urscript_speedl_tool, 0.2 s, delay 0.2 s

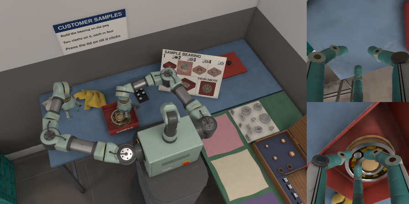R -171 1505 878, 0 100 0, -75 0 -66, 28, tips 0 -22 146, 19 11 146, -19 11 146. L -484 1394 815, 0 100 0, 89 0 46, 45, tips 0 30 147, 27 -15 146, -26 -15 147. Base. Camera 1560, 0 84 54, 100 -1 0

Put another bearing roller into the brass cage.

speedl(in_tool([0.004, 0.002, -0.004, 0.00, 0.00, 0.00]), a=5) # right
rq_move(202) # right
set_thumb([0.000, 0.000, 0.000]) # right
set_index([0.000, 0.000, 0.000]) # right
set_middle([0.000, 0.000, 0.000]) # right
speedl(in_tool([0.000, 0.000, 0.000, 0.00, 0.00, 0.00]), a=5) # left
rq_move(176) # left
set_thumb([0.000, 0.000, 0.000]) # left
set_index([0.000, 0.000, 0.000]) # left
set_middle([0.000, 0.000, 0.000]) # left
set_base([0.000, 0.000, 0.00])
